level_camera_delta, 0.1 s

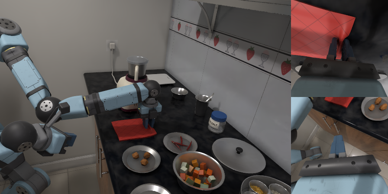R -204 446 535, 45 57 68, 84 0 -55, 0. L 55 543 793, 0 100 0, 93 0 36, 17. Camera 558, 4 46 89, 100 -8 0

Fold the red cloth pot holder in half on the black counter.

R501500500 L500503500500500500494
